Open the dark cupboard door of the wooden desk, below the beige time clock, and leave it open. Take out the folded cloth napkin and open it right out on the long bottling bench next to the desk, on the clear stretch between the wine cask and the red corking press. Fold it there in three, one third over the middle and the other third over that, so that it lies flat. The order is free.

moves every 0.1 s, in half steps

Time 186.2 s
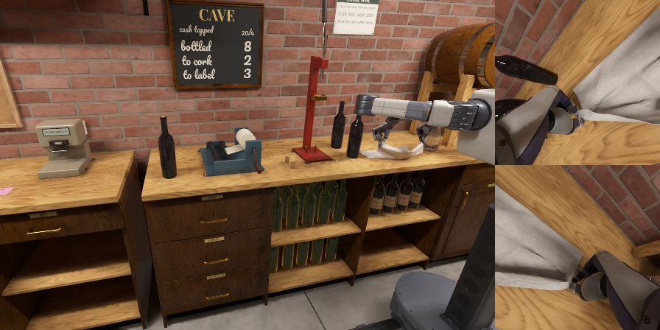C523 R766625641510597479474523594000t515539625i516552626m507545563r490543556l478542551e851568615 L692625620488596473532478408000t513460625i516447626m507455562r490457556l478458551e638559560

R475500574478500491500 L478500575474496507500
R478512575478502491500 L477512573474496507500
R482522570480502492500 L477522568477494503500e547502552
R486530564482502491500 L476530562480494501500
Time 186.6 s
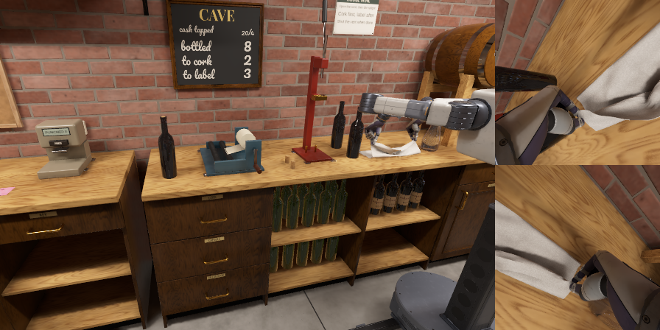C523 R762628655516592464476539589000t515539625i516552626m507545563r490543556l478542551e839568619 L688628634487589456536463414000t513460625i516447626m507455562r490457556l478458551e647559571

R490536555485502492500 L476532553485496501500
R491538548487502493500 L478538545487496500500
R493538539493500495500 L482538539491496500500
R495538534495500494500 L484538531493496499500
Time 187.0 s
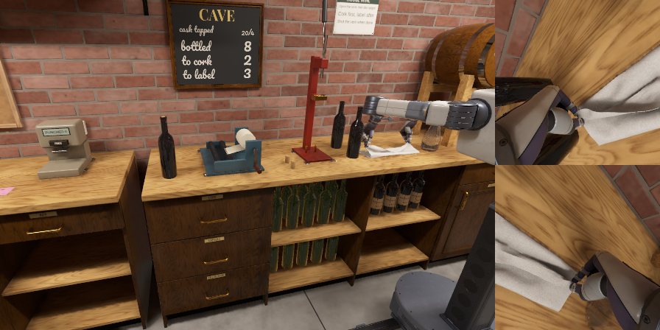C523 R760634663520588456479547586000t515539625i516552626m507545563r490543556l478542551e828571621 L684634642488585448538455419000t513460625i516447626m507455562r490457556l478458551e656563578

R498532526495500496500 L488530524495498498500
R498522519496500497500 L490522516
R498512510 L494512510500500500500
hold
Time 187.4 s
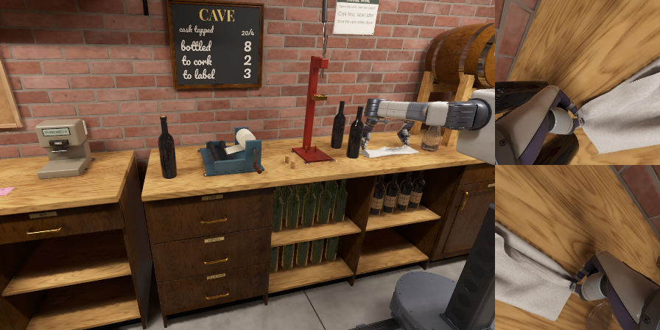C523 R760640667522586454480550584000t515539625i516552626m507545563r490543556l478542551e822574622 L682639646489583445538453421000t513460625i516447626m507455562r490457556l478458551e659566580

hold
hold
hold
hold
R498496501499502498500
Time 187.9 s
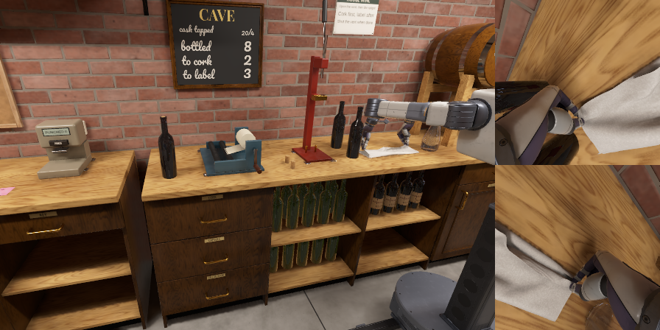C523 R760640667522586454480550584000t515539625i516552626m507545563r490543556l478542551e822574622 L682639645489583446538453420000t513460625i516447626m507455562r490457556l478458551e659566580

R497492499494502497500 L502500499
R493486499491502496500 L502500499497500499500
R492484497488502495500 L501500497
R492484497491502496500 L501500497
